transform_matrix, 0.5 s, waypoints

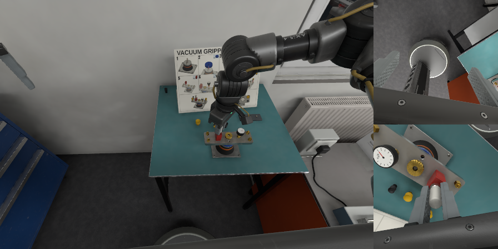R 486 -162 136, 0 0 -100, -70 71 0, 17. L 391 340 420, 0 0 -100, 61 -79 0, 110. Base. Camera 126 -6 624, 63 -5 -78, -9 -100 0
right matrix: -0.714 -0.700 0.002 0.486 -0.700 0.714 -0.003 -0.162 0.000 -0.004 -1.000 0.136; gripper: 0.017
left matrix: 0.794 0.608 0.003 0.391 0.608 -0.794 -0.003 0.340 0.001 0.004 -1.000 0.420; gripper: 0.110
base: 0.000 0.000 0.000

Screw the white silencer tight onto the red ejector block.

right matrix: -0.961 -0.277 0.002 0.486 -0.277 0.961 -0.003 -0.162 -0.001 -0.003 -1.000 0.135; gripper: 0.016
